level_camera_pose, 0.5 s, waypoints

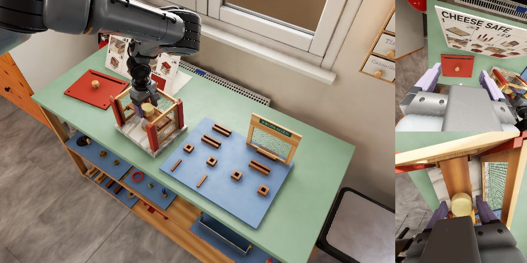R -202 847 783, 0 100 0, 64 0 77, 68. L -393 639 1173, 0 100 0, 84 0 -55, 94. Base. Camera 978, 0 79 62, 100 0 0
R449712446500600500564500577068 L402660543500600500584500445094 B500500500

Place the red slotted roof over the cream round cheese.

R450695446
